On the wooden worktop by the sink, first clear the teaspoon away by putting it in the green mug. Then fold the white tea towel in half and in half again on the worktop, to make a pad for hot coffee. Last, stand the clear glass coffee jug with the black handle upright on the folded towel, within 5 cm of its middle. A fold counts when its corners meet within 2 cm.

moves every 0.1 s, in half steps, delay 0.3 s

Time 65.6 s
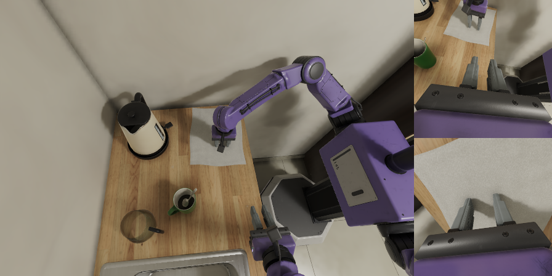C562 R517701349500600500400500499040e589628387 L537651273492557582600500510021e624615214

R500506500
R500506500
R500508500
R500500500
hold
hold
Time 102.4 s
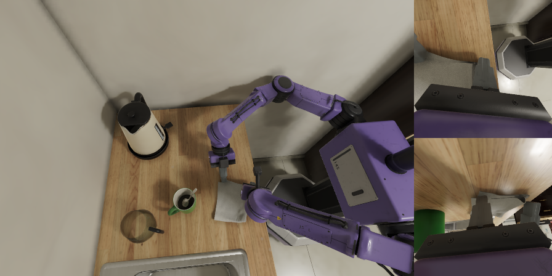C562 R518699307511579439598500519000e576660393 L546699302511587549598500478000e609616243

R500504500
hold
hold
hold
hold
R500502500 L501502498501500498500
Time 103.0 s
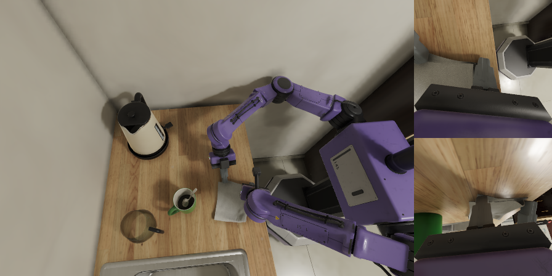C562 R519700307513579440598500520000e576661393 L545701302511587549598500478000e608617243

R500504500499500502500
R499504497 L499502497
R497504497
R493502496
R491502495
R489504494
R489502494 L500502500
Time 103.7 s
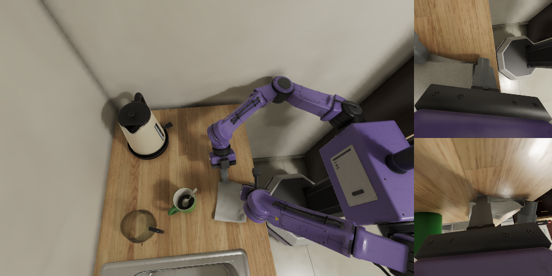C562 R519700306512579439598500520000e576662394 L546701302511587549598500478000e608617243

R491502497
R491502497
hold
hold
hold
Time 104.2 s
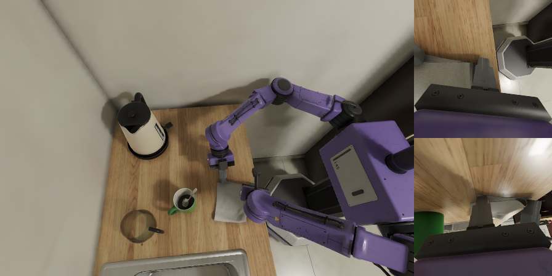C562 R517700306512579439598500520000e575662392 L545701302511587549598500478000e608617243

hold
R499504497 L500486500
R499506497501502498500 L497472501
L483460501
L468460500
L445474500
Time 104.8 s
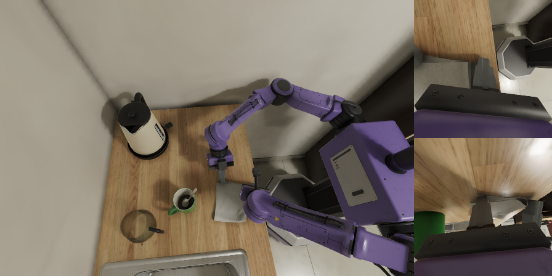C562 R516700305512579439598500520000e575662391 L546700302511587549598500478000e608617243

L432490502
L435512504
L448526504
L470534502
L485530501
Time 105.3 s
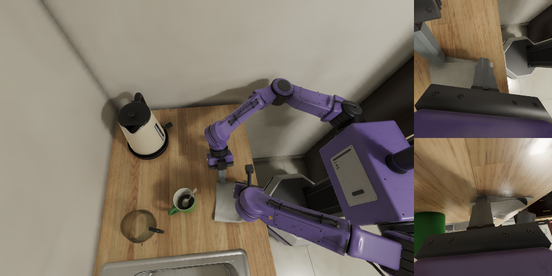C562 R516700305512579439598500519000e575662391 L537694302511587549598499478000e605620244

L496524501
L500516500
L502510501
L506504500
L510502501
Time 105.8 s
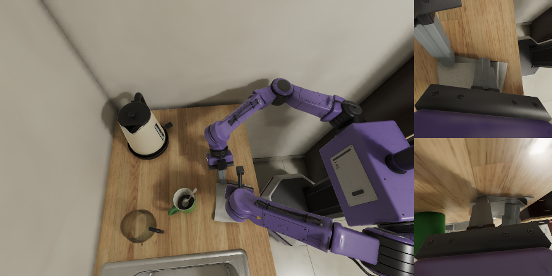C562 R516700305512579439598500519000e575662391 L532700303511587549598499478000e600626246

L514502503
L516502503
L516502503
L514502503
L512502502
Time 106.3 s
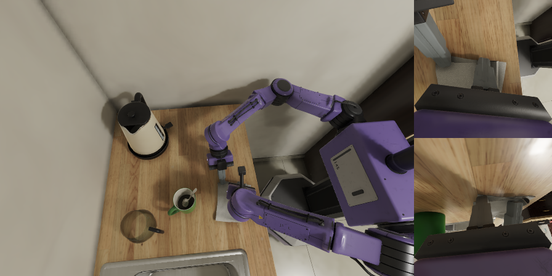C562 R516700305512579439598500519000e575662391 L534700303511587549598500478000e600625246

hold
L504502499500500500500
hold
hold
hold
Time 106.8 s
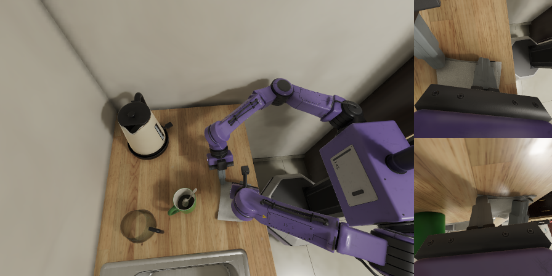C562 R516700305512579439598500519000e575662391 L536700303511587549598500478000e602623246

hold
R500502500502500501500 L498496499
R497496503 L498488499
R489490507 L499478497500498500500
R480484510 L498468493
R465484509499504502500 L494462479503492499500
R451490507497510501500 L489460465504488499500
